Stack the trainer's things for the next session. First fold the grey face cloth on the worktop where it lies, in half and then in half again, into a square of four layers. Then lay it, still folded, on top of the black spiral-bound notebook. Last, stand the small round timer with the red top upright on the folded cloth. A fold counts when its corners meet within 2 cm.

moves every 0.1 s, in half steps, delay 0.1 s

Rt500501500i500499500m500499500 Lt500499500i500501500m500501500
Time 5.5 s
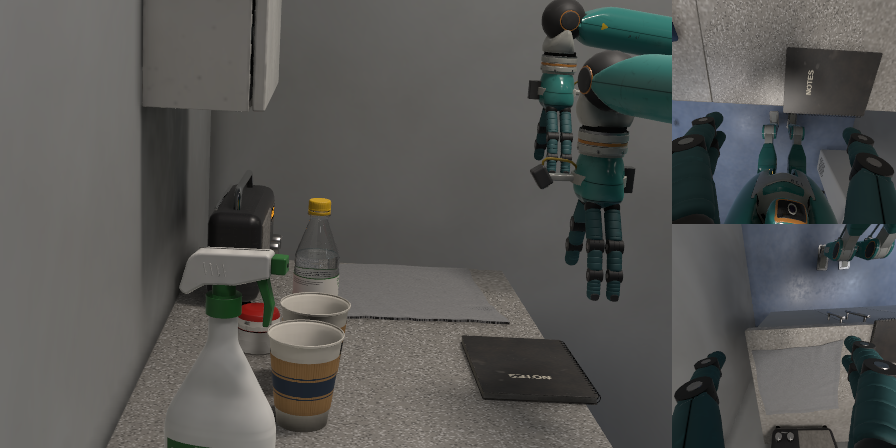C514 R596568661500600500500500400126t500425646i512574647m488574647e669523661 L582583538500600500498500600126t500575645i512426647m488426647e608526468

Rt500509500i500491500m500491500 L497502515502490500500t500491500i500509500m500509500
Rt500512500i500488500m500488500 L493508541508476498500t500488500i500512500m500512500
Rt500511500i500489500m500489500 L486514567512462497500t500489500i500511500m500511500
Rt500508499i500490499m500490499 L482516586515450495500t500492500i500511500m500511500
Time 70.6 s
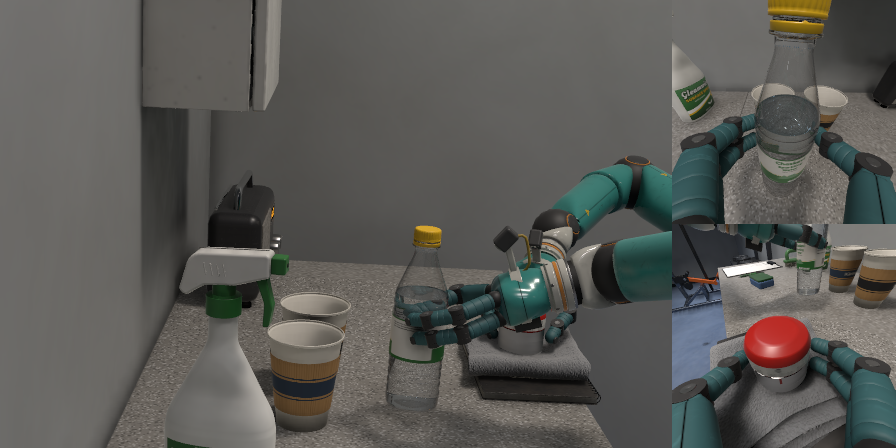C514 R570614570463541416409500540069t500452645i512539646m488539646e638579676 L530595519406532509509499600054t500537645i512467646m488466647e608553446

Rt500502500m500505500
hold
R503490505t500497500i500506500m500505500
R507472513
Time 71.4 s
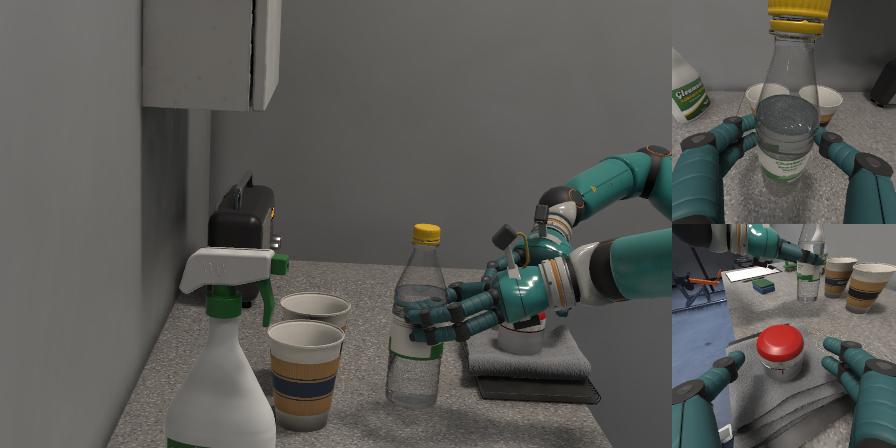C514 R573605578463541417409500541085t500448645i512551646m488550646e646575677 L530595523406532509510499600054t500537645i512467646m488466647e607553448

R534470578 L501498576500504500500e475492563
R534474576e585474497 L500498584500506500500e475492571
R530478569 L502498590500506500500e476496577
R525482558 L503498594500506500500e479500579
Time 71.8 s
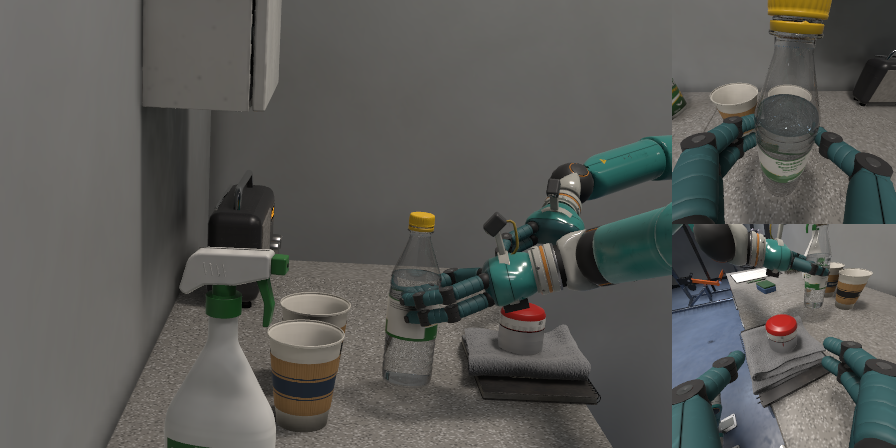C514 R580598594463540416409500541086t500448645i512551646m488550646e666566677 L530594540406532512513500599054t500537645i512467646m488466647e601552461

R517490537 L500498592e483502580
R507496515 L500496592500504502500e487502581
L496498591500506502500e489508578
R500500500 L487500589500506500500e490516574
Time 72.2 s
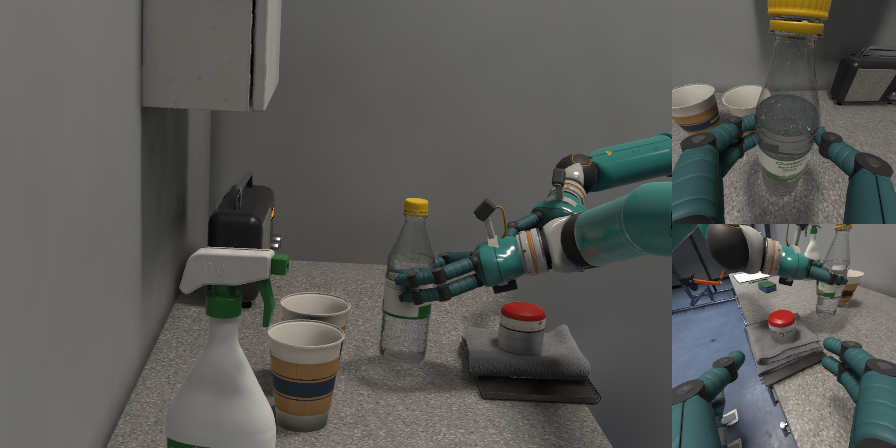C514 R583596601463540416409500541086t500448645i512551646m488550646e674565677 L530594560406532515516500599054t500537645i512467646m488466647e597552479

L468502575500506500500e492520565
L440504552
L419504533
L412506520
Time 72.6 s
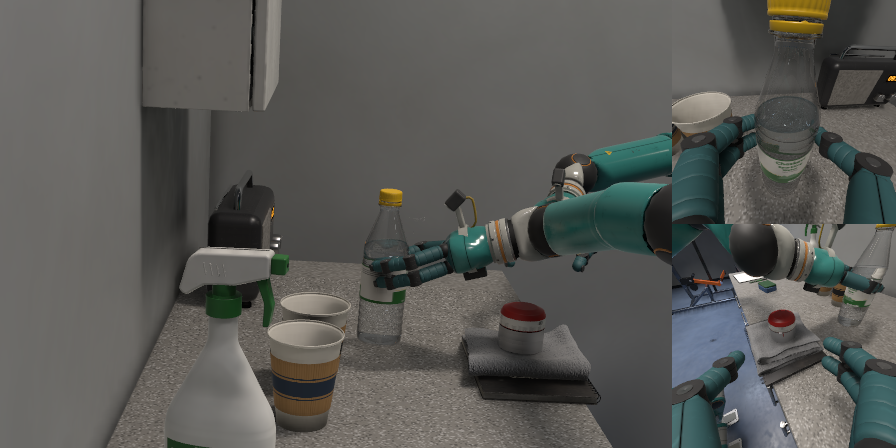C514 R583596601463540416409500541086t500448645i512551646m488550646e674565677 L520595574407532518519500598054t500537645i512467646m488466647e595556493

L417506515
L428506510
L444508508
L460512505
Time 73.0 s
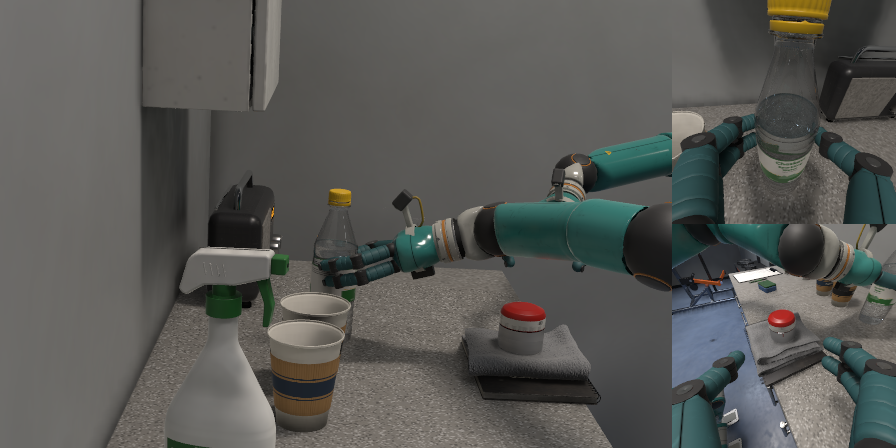C514 R583596601463540416409500541086t500448645i512551646m488550646e674565677 L504597578407532518519500598054t500537645i512467646m488466647e593565502

L476510501
L490506500
hold
hold
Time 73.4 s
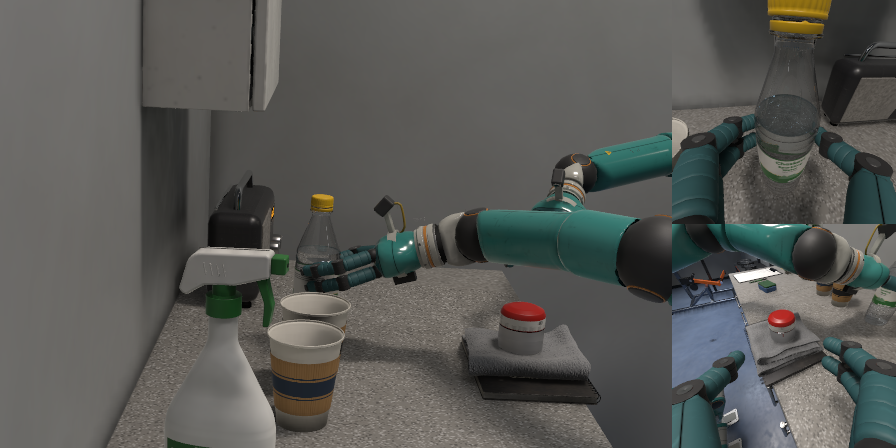C514 R583596601463540416409500541086t500448645i512551646m488550646e674565677 L499600579407532518519500598054t500537645i512467646m488466647e593569505

hold
hold
L502502500
L502506500
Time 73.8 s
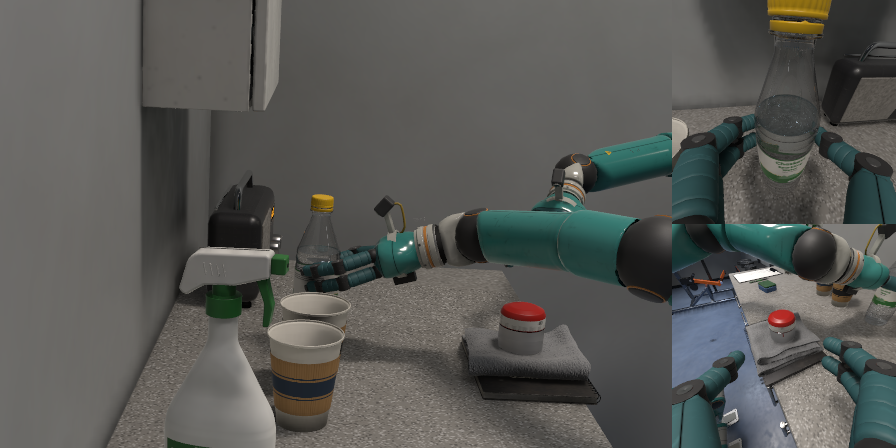C514 R583596601463540416409500541086t500448645i512551646m488550646e674565677 L499600579407532518519500598054t500537645i512467646m488466647e593569505

L500508498
L500506500
L502506500
L500498500
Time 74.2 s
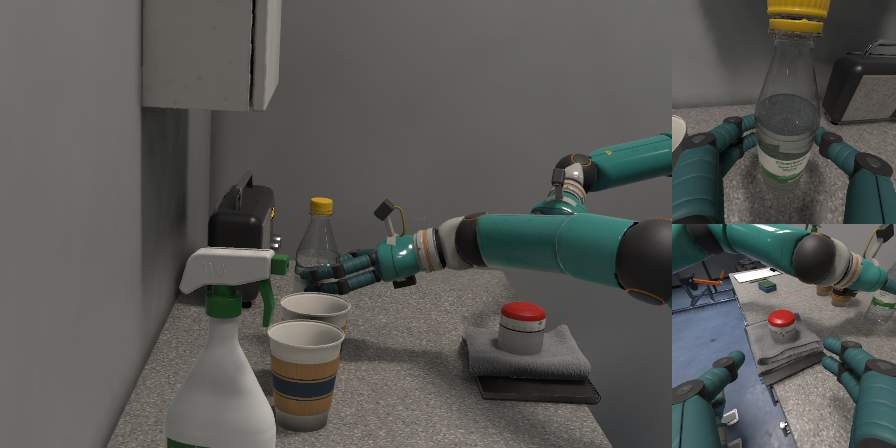C514 R583596601463540416409500541086t500448645i512551646m488550646e674565677 L499601578407531518519500598054t500537645i512467646m488466647e592570505

L500498500
hold
hold
hold
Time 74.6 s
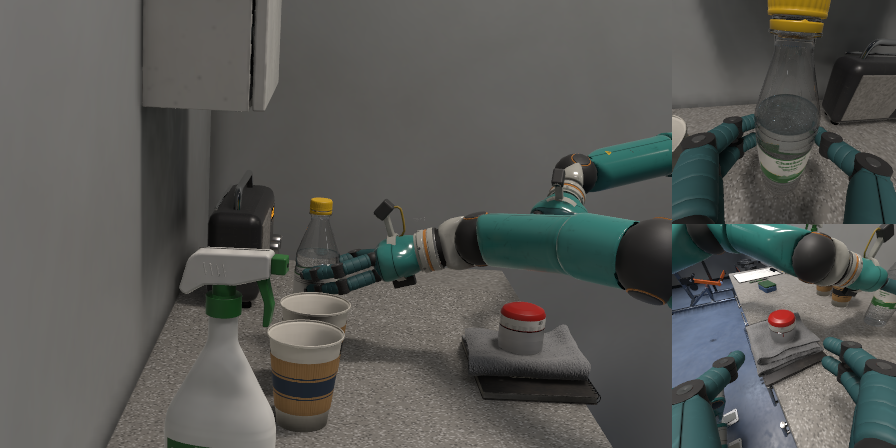C514 R583596601463540416409500541086t500448645i512551646m488550646e674565677 L499601578407532518519500598054t500537645i512467646m488466647e592570505

hold
L500500500t500491499i500507499m500507499
Lt500496500i500503500m500503500
Lt500501500i500499500m500499500
